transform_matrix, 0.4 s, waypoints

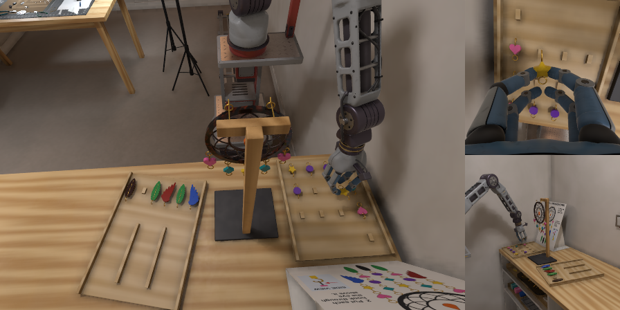R 848 228 905, 25 9 -96, 15 -99 -6, 14, tips 18 -15 146, 18 15 146, -18 10 145, -18 -9 145. Base. Camera 1146 -105 1551, -56 1 -83, 6 100 -2
matrix: 0.956 0.151 0.250 0.848 0.132 -0.987 0.093 0.228 0.260 -0.056 -0.964 0.905; gripper: 0.014; thumb: 0.018 -0.015 0.146; index: 0.018 0.015 0.146; middle: -0.018 0.010 0.145; ring: -0.018 -0.009 0.145
base: 0.000 0.000 0.000

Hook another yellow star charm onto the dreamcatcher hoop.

matrix: 0.732 0.314 0.604 0.787 0.235 -0.949 0.208 0.193 0.639 -0.010 -0.769 0.939; gripper: 0.000; thumb: 0.018 -0.013 0.145; index: 0.018 0.012 0.145; middle: -0.018 0.011 0.145
